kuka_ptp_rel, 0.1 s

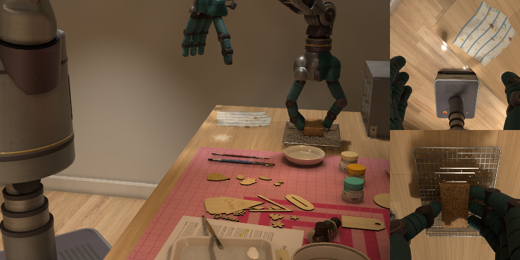R joints 19 72 7 46 -31 59 -137, 881 -412 66, 0 -1 -100, -71 70 -1, 58, tips 0 -44 232, 37 42 235, 0 42 235, -37 42 235. L joints -28 53 -23 85 -2 48 105, 754 32 242, 0 0 -100, 2 -100 0, 202, tips 0 119 232, 37 -116 235, 0 -116 235, -37 -116 235. Torso joints 163. Camera -305 -1576 558, 50 81 -31, 85 -53 -1

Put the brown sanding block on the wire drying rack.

R: GRIP(57.0)
R: SET_thumb({thumb_x 0.0, thumb_y -3.0, thumb_z 0.0})
R: SET_index({index_x 0.0, index_y 2.0, index_z 0.0})
R: SET_middle({middle_x 0.0, middle_y 2.0, middle_z 0.0})
R: SET_ring({ring_x 0.0, ring_y 2.0, ring_z 0.0})
L: PTP_REL {A1 -0.15, A2 1.07, A3 -0.58, A4 -1.36, A5 0.96, A6 0.40, A7 2.43}
L: GRIP(186.5)
L: SET_thumb({thumb_x 0.0, thumb_y -3.6, thumb_z 0.1})
L: SET_index({index_x 0.0, index_y 3.7, index_z 0.1})
L: SET_middle({middle_x 0.0, middle_y 3.7, middle_z 0.1})
L: SET_ring({ring_x 0.0, ring_y 3.7, ring_z 0.1})
